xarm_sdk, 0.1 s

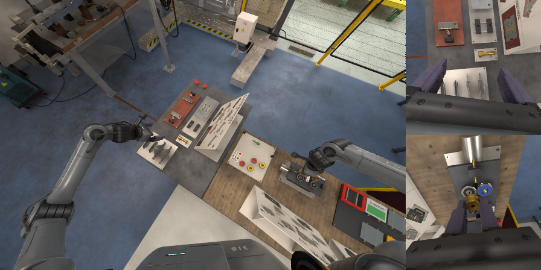R 254 -576 159, -18 -27 -95, 84 -54 0, 26. L 524 229 250, 37 -41 -83, -77 -64 -3, 94. Camera 216 -4 932, 36 -3 -93, -8 -100 0
right.set_servo_cartesian([253.9, -575.7, 158.5, -180.0, 19.0, 57.4])
right.set_gripper_position(234)
left.set_servo_cartesian([524.2, 229.1, 249.5, -177.9, -33.3, -51.6])
left.set_gripper_position(850)

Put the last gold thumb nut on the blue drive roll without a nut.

right.set_servo_cartesian([257.3, -616.9, 139.5, -180.2, 19.4, 62.8])
right.set_gripper_position(0)
left.set_servo_cartesian([524.2, 229.0, 249.5, -177.9, -33.3, -51.5])
